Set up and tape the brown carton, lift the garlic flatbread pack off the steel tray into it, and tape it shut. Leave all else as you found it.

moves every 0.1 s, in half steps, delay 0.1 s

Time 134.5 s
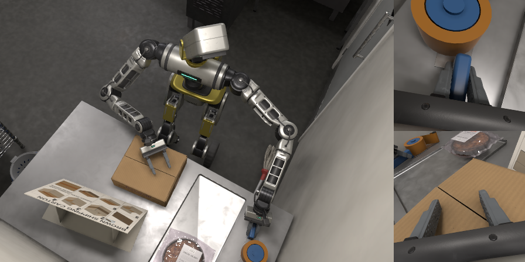C564 R489864376540543419410500456062e421864472 L589888311482575437404499526022e623830412

L498500499502500501490
L498500499502500501490
L498502499500502500490
hold
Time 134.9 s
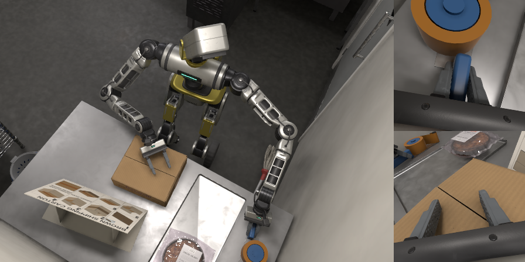C564 R489864376540543419410500456062e421864472 L589888311482576437404499526022e622830411

hold
L500500500
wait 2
L500472500
L497442501
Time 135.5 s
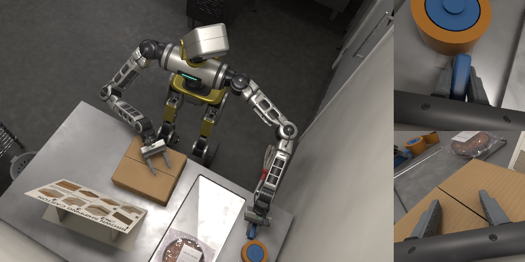C564 R489864376540543419410500456062e421864472 L589888311482576437404499527022e622830411

L485424505493510495500
L467426516489522489500
L445430527486536481500
L424434535480548474500e513476510
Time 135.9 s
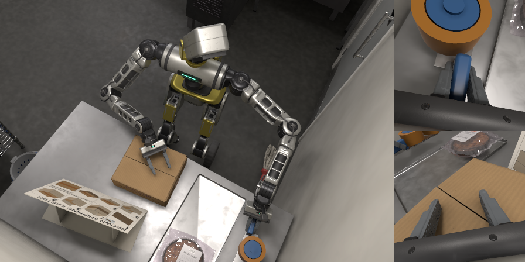C564 R489865376540543419410500456062e421864472 L584873314479575438408506538022e625826413

L416438540479556472500
L412438543480558470500
L410438543478558469500
L410438544476556470500
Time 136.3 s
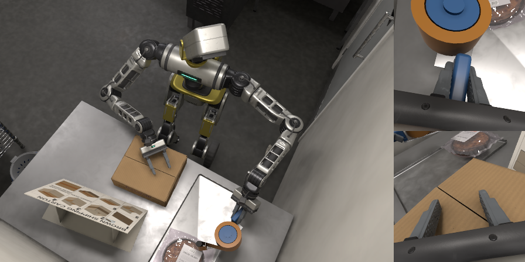C564 R489865376540543419410500456062e421864472 L565859323469573439436532570022e626822414

L412436545475554472500
L412436543473554471500
L410438543469552470500
L410438543467552471500
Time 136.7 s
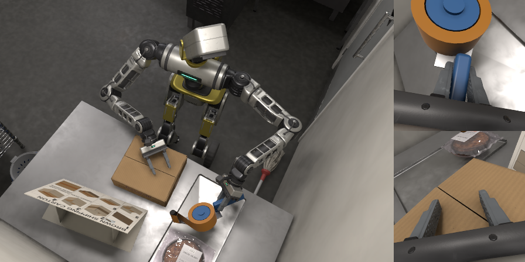C564 R489865376540543419410500456062e421864472 L545846333461570440480557580022e623820411

L412438543466552473500e472474479
L412436543466550473500
L412436545466550473500
L412438545466548473500
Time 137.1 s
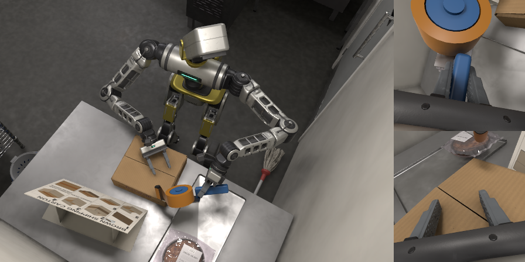C564 R489865376540543419410500456062e422864472 L525832343453565441526574562022e616814406

L412436543461546473500
L410436544460546472500
L412436545459544474500
L412434545458544476500e443458487
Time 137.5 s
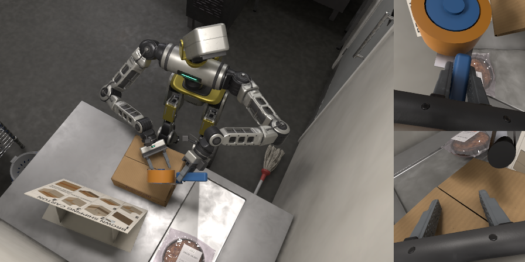C564 R489865376540543419410500456062e422864472 L506819353447560441560576523022e604807400

L412436545459542474500e438452491
L409442546461540475500e433456494
L411458547466532477500e428462496
L413474548474524480500e424464500
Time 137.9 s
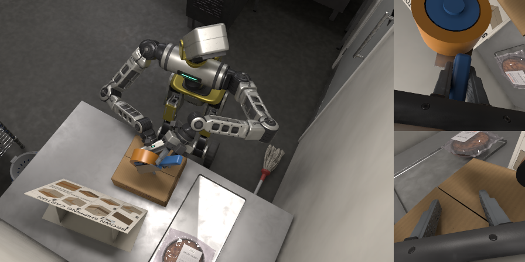C564 R489865376540543419410500456062e422864472 L485806363440554441576562479022e590797398

L414492549484514482500
L414506549491504485500
L414514549493500486500
L416516549493500486500
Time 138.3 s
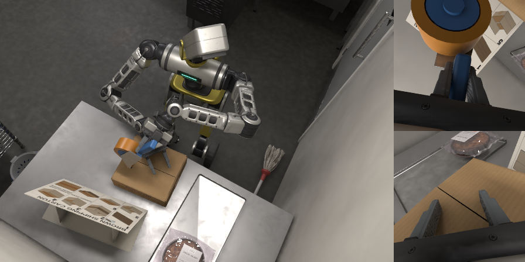C564 R489865376540543419410500456062e422864472 L466806373444556439582546466022e570790399

L416516549493500486500
L416516549495500485500
L414516549495500485500
L422512545495502487500
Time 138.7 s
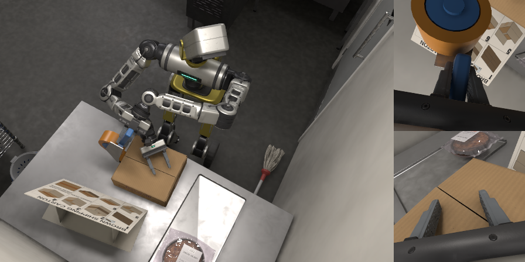C564 R489865376540543419410500456062e422864472 L447810384451560436587533465022e547786405

L453506528496502494500
L488500508498500499500
L503498497
hold
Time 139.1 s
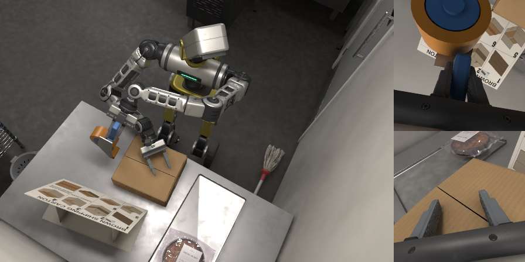C564 R489865376540543419410500456062e421864472 L439811389454561435589528464022e534786413

L497504503
R499512497 L486534512497500492500
R499518497 L474568521494500482500
R496524498 L468582525493500480500
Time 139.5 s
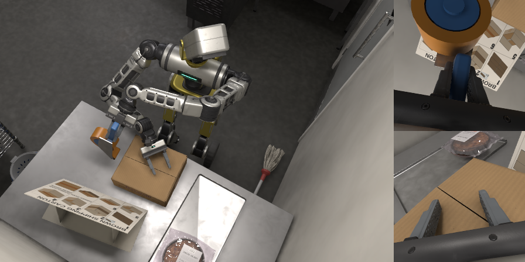C564 R489865376540543419410500456062e422864472 L437817391457562434590523463022e532787413

R496524498 L470578524493500480500
R498528499 L480560516493500482500
R498532499 L488544508494502484500
R496534498 L498530499497502488500
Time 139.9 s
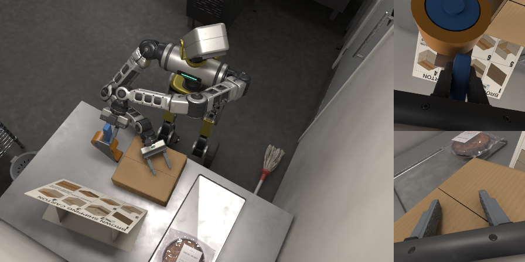C564 R489866376541540418410500455062e422865473 L431832395467564430592506463022e521794420

L506522496498500490500
L512512492
L516504492
L521498487
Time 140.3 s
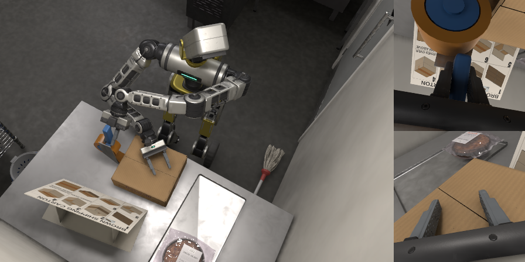C564 R489866376541540418410500455062e422866473 L432837395470564429592501462022e519796421

L521496487
L517490490
L512484492
L510476491497498492500
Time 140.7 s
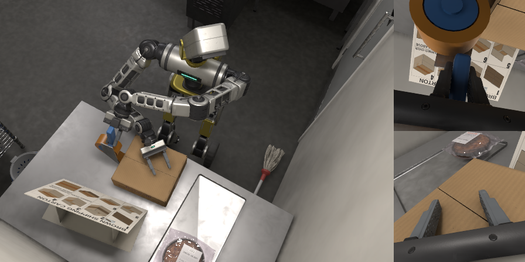C564 R489866376541539418410500455062e422866473 L435835394468564430592505461023e523794417

L510470491498498495500
L512466492
L512466492498498495500
L511468489498498495500
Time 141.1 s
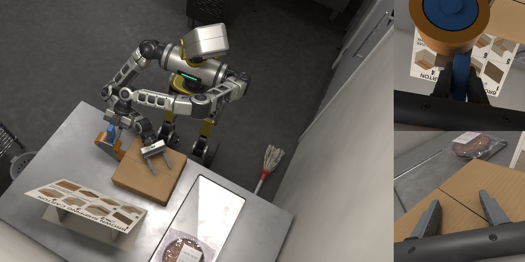C564 R489866376541539418410500455062e422866473 L435829394467564431592506461023e524792418

L511470489
L508472492496498494500
L505476493496498494500
L504480495497498497500
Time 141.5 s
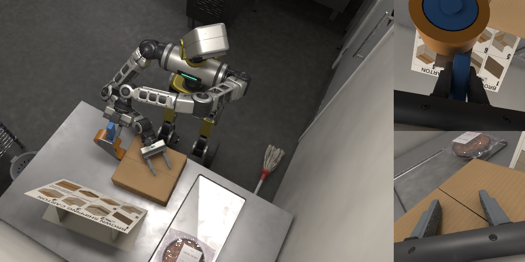C564 R489866376541539418410500455062e422866473 L436823393466564431592507462023e526789418

L506482496498498499500
L515484491503500503500
L526486485504500510500
L542490478506500516500
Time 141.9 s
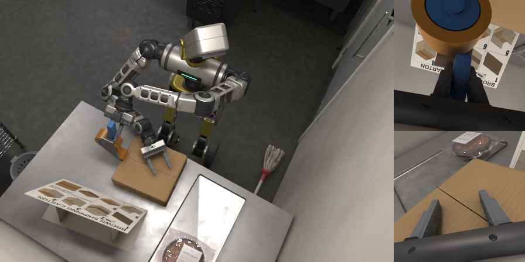C564 R489866376541539418411500455062e422866473 L438820392466564431592509462022e527788418

L551496476507500518500
L554502475507500518500
R496532498 L551506476508500516500
R496522498 L551506476507500514500
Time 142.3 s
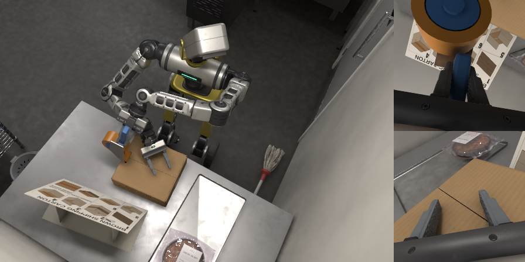C564 R489866376541539418411500455062e422866473 L450819388457562434590523463022e541786408

R496510498 L546506478505500513500
R496496498 L530506485
R499482502506500502471 L509506493502498501500
R505476524
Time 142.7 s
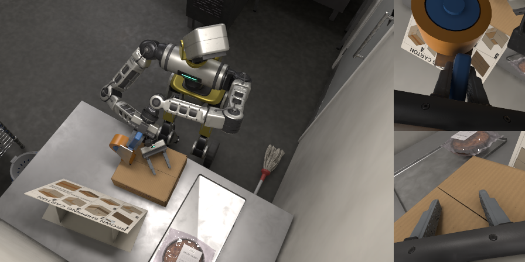C564 R489865376540543419410500456059e422865472 L458820384452561437588532464022e554788402

R514484549502500501500e490498513
R516496559503502503500e491504520
R518506555e498512521
R512516533 L500506500
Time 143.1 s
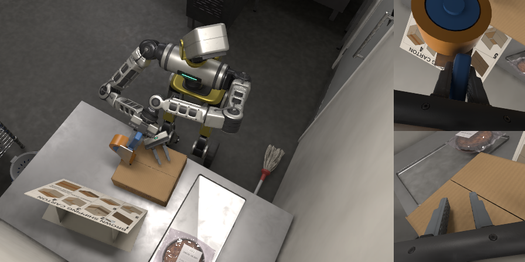C564 R492862386539545420410500456033e420864474 L458820384452561436588531464022e554788402

R502524510
R500520500
R500514500
hold
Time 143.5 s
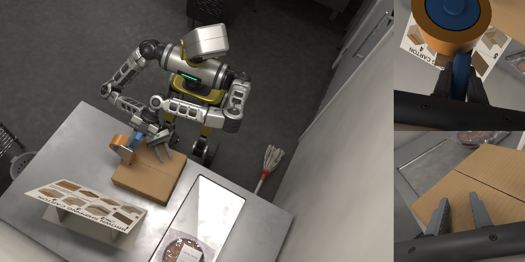C564 R493866389539545420410500456033e420867477 L458820384452561436588532464022e554788402

R498508499
hold
hold
R501512498 L526510489505502509500
R501516498 L553514481509502519500
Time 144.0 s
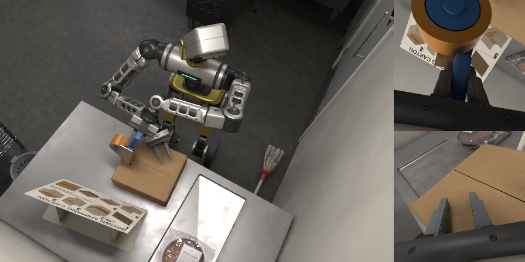C564 R492866389539544419410500456033e420867478 L458820384452560437587532464022e554788402

R501520498504500502500 L569516475512500523500
R498526499 L567518474511500520500
R497530501 L566518471509500519500
R498534499 L570516469508500516500
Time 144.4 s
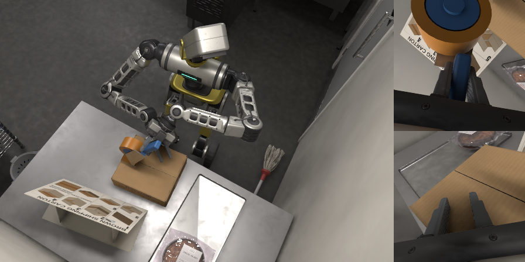C564 R493866389540542419410500456033e420868479 L473822379440555442579552467022e574795396

L576518465507498514500
L579518462506498516500
L584518460506500516500
L587518458505500513500
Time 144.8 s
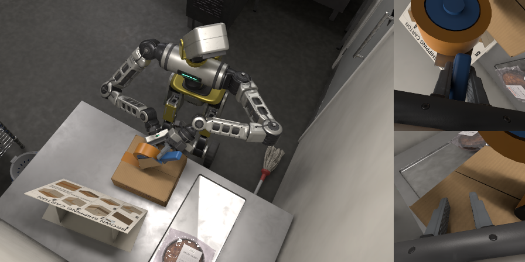C564 R493866389540541418410500456033e421868479 L490825372432549445570565471022e596804397

L586518460506500511500
L584516461504498510500
L584516460504498510500
L584514460502500510500
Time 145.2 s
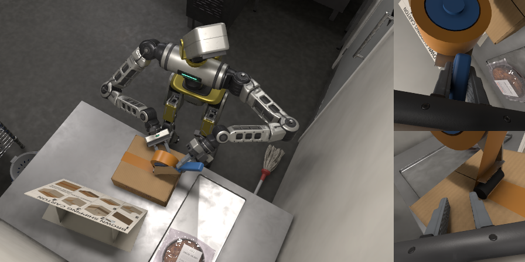C564 R493866389540541418410500456033e421868479 L509829364427544447562574474022e617813407

L576512465501500507500
L565510469501498503500
L558508470502498501500
L553508472501500503500
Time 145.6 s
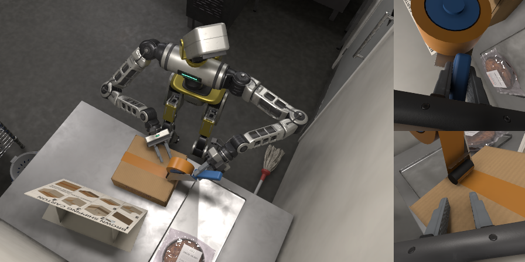C564 R493866389540541418410500456033e421868479 L525831358424540449557578476022e630818418

L548508474501500503500
L542510478501498503500
L529516484500498504500
L513514490501500507500
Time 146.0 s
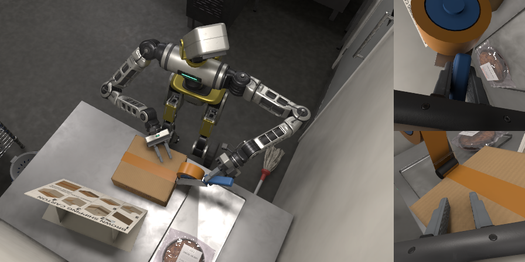C564 R493866389540541418410500456033e421868479 L536833353424539449556580477022e634819424

L498516499502500505500
L488512503502500505500
L480512507
L475512509
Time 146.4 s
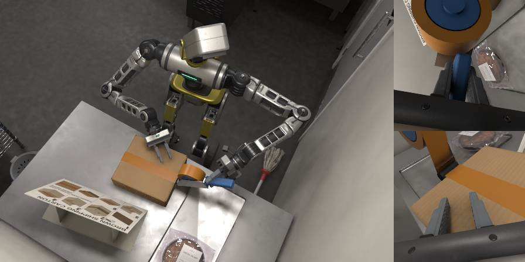C564 R493866389540541418410500456033e421868479 L536836353423538448555580477022e635820425

L477516508
L484522506
L487526505
L488526503
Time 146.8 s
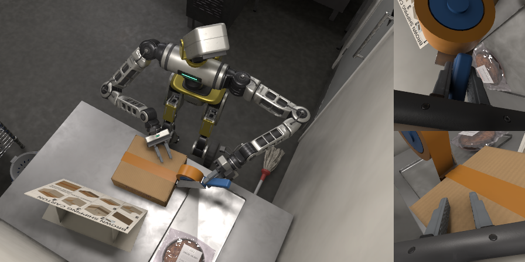C564 R493866389540541418410500456033e421868479 L534841354424539448556580477023e634821424

L490528504
L487524505
L476510510501502498500e492494488
Re502498501 L463490515497502488500e483486478
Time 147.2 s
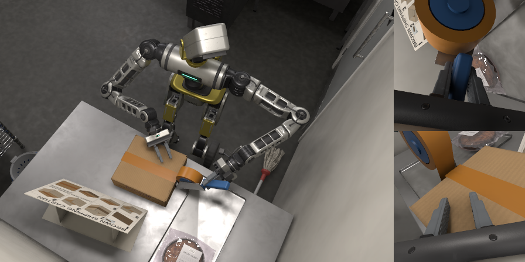C564 R493866389540541418410500456033e421868479 L534847354424539448557579477023e634822424

L455472518491502479500
L455466520492502477500
L467474512495502487500
L480486507498504499500
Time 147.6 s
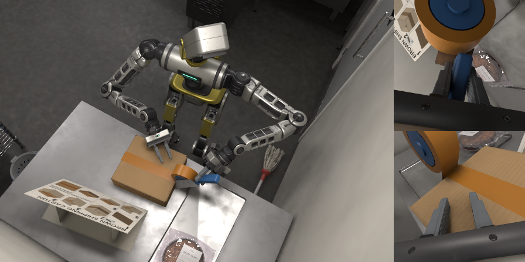C564 R493866389540541418410500456033e421868480 L526842357434550444572564472023e629818418

hold
L493496501
L506494496503502508500
L524490490
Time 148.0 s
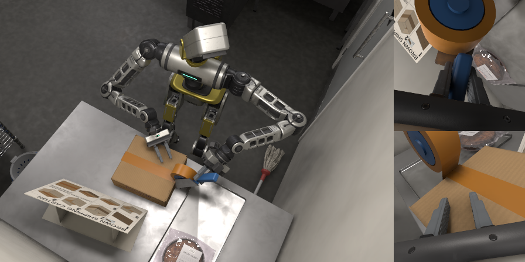C564 R493866389540541418410500456033e421868479 L526841357434550444572562470023e628817416

L540488482503500508500
L541490480502500505479
L525492487
L508496492
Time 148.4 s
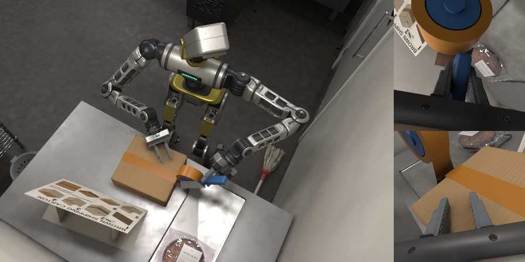C564 R493866389540541418410500456033e420868480 L534839354432549445570565471022e632818421

hold
hold
hold
L498500499501500503500
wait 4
L499500497
L499502497
L499502497
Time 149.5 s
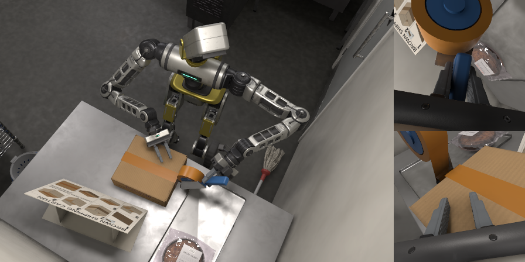C564 R493866389540541418410500456033e420868479 L534838354432548445570565471022e632818422

hold
hold
R490494504 L504456502
R476456511513502505512 L509414504
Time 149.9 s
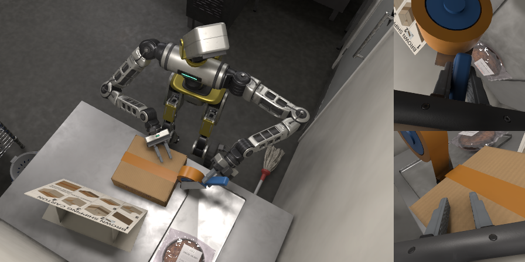C564 R493866389540542419410500456033e420868479 L534838354432549445570565471022e632818422

R452430526509506504500 L514410502506494507500
R429436544513512505518 L520432498511488511500
R414448555516516504500 L529472484521476517500
R406456558517516505515e440438549 L538508471532466527500
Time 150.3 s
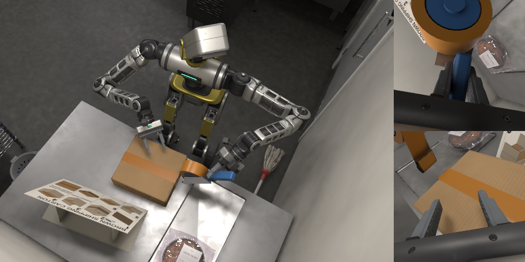C564 R480853396533551421407501462059e413859479 L538821354433549444568570480022e632816422

R403458561517516505500 L545536465539460532500
R402456563517516505509 L548544464541458532500
R402456563517516505500 L548546464541456532500
R400458562517518505505 L549546462541454532500
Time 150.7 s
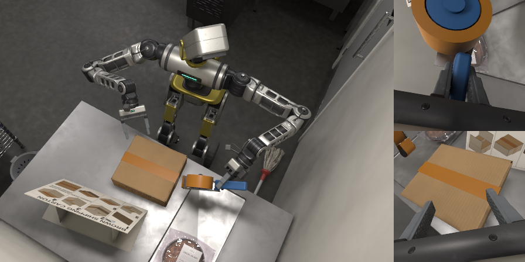C564 R459844410521562424403501474083e402846492 L548829346440552439550584522022e634818424

R400458562517518505500 L549548462540454534500
R408460559517516505500 L548548464537454535500
R443474537 L548546464537454535500
R481492514504502502500 L546546463538454533500e496498498
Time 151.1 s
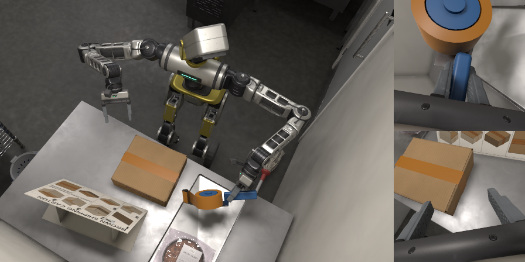C564 R439835422510571431401500486088e396833509 L559840337449557435514580559022e635819425

R497500501 L546548463535452534500e495498496
L545546465532450533500e495502496
L547546466532450533500e493504491
L548544464529450534500e491502490
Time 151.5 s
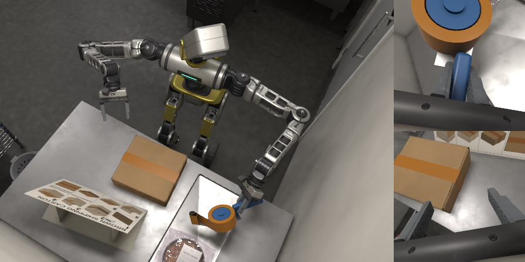C564 R438835423509572431401500486088e396832511 L569851329460563434470559575022e634819424

L548546464529448534500e490502487
L547546466527448533500e487502484
L549546466525448532500
L549546466524446532500
